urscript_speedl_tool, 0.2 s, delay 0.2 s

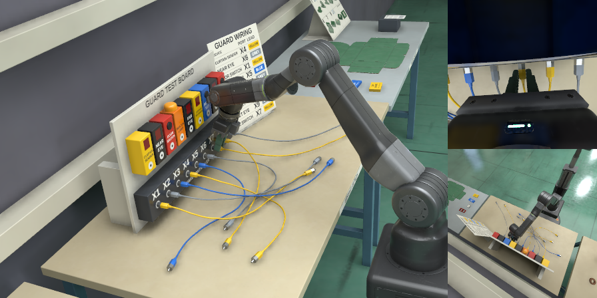R -99 828 1615, -32 93 15, 42 0 91, 15. Base. Camera 914, -5 46 89, 100 10 0

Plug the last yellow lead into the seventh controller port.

speedl(in_tool([-0.001, 0.000, -0.002, 0.00, 0.00, 0.00]), a=5)
rq_move(189)
set_base([-0.002, 0.000, 0.00])
